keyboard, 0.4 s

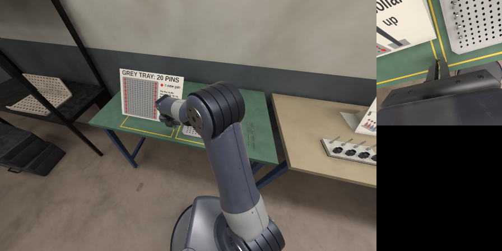R -82 588 494, 7 96 27, 97 -1 -24, 7. Base. Camera 665, 0 76 64, 100 0 0

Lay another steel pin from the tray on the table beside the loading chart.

> a83 f20 w14 k16 j4 x2
